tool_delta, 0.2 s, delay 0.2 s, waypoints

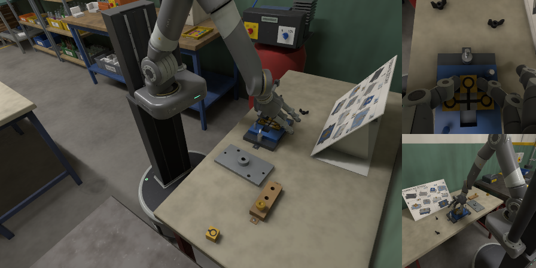R 249 665 824, 35 86 37, 75 -2 -66, 26, tips 0 -27 175, 30 95 176, 0 23 178, -30 95 176. Base. Camera 725, -7 66 75, 99 10 0

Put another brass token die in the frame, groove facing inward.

R510500483500500500509t500494500i500500500m500504500r500500500 B500500500
